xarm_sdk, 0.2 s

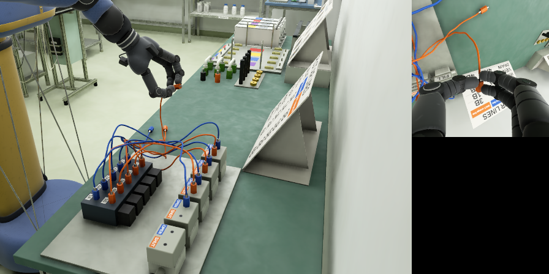R 835 -280 216, 52 37 -77, 6 88 47, 2, tips 0 -15 160, 15 7 160, -15 12 161. Camera 1176 -1233 622, -22 84 -49, 97 26 2
arm.set_servo_cartesian([835.5, -280.4, 216.4, 148.7, 26.0, 161.3])
arm.set_gripper_position(9)
arm.move_thumb(0.0, -14.6, 159.8)
arm.move_index(15.2, 7.0, 159.7)
arm.move_middle(-15.2, 12.2, 161.4)

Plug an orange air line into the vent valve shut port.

arm.set_servo_cartesian([842.6, -315.4, 224.5, 136.3, 14.2, 140.4])
arm.set_gripper_position(0)
arm.move_thumb(0.0, 4.4, 146.8)
arm.move_index(15.2, -6.0, 151.7)
arm.move_middle(-15.2, -5.8, 151.4)
